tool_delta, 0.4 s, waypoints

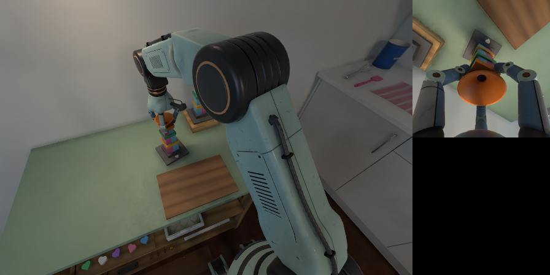R -161 478 480, -1 100 0, -81 -1 -59, 52, tips 0 -31 146, 31 17 147, -31 17 147. Base. Camera 667, 0 76 65, 100 0 0

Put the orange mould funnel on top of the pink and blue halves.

R500500500500500500526t500482500i514509500m486508500 B500500500
